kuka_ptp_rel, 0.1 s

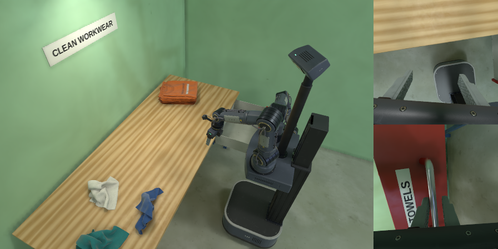R joints 92 86 -31 86 95 99 -101, 93 -468 691, 92 0 -39, -39 0 -92, 21. L joints -32 7 -19 117 -21 53 8, 389 180 1091, 17 -5 -98, -26 -97 0, 80. Torso joints 580. Base. Camera 95 1198 2184, 31 -67 -68, -91 -41 -1

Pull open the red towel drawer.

R: PTP_REL {A1 0.67, A2 -0.22, A3 -0.10, A4 -0.18, A5 -0.67, A6 0.20, A7 0.04}
R: GRIP(44.2)
